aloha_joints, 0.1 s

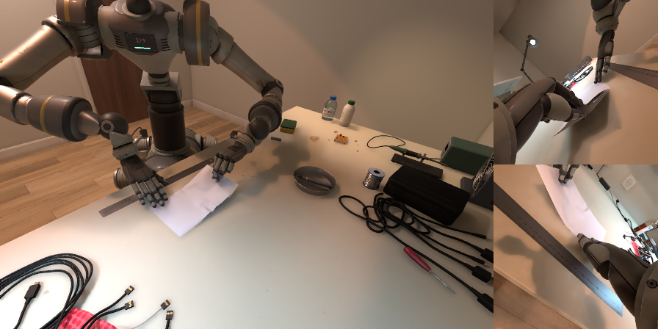R joints 93 29 -97 111 -143 57 -130, 560 33 735, -6 -6 -100, 70 71 -8, 26, tips 46 87 62, 22 120 82, 4 132 81, -15 123 80, -34 103 71. L joints 9 55 -2 117 97 -28 -52, 558 241 783, 36 -35 -87, -61 61 -50, 0, tips 13 -32 106, 22 -41 105, 6 -42 107, -8 -35 52, -18 -34 47. Torso joints 147. Camera 1106 242 1202, -82 13 -56, 10 99 7
[0.158, 0.968, -0.034, 2.038, 1.690, -0.491, -0.911, 0.00, 0.013, -0.032, 0.106, 0.022, -0.041, 0.105, 0.006, -0.042, 0.107, -0.008, -0.035, 0.052, -0.018, -0.034, 0.047, 1.615, 0.513, -1.695, 1.941, -2.490, 1.001, -2.276, 0.33, 0.046, 0.087, 0.062, 0.022, 0.120, 0.082, 0.004, 0.132, 0.081, -0.015, 0.123, 0.080, -0.034, 0.103, 0.071, 0.147]

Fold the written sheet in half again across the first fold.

[0.190, 1.020, -0.073, 2.058, 1.611, -0.485, -0.791, 0.00, 0.013, -0.041, 0.103, 0.020, -0.037, 0.104, 0.005, -0.036, 0.104, -0.008, -0.035, 0.052, -0.018, -0.034, 0.047, 1.619, 0.507, -1.699, 1.932, -2.470, 1.006, -2.285, 0.30, 0.046, 0.087, 0.062, 0.022, 0.120, 0.082, 0.004, 0.130, 0.084, -0.015, 0.123, 0.081, -0.034, 0.104, 0.071, 0.147]
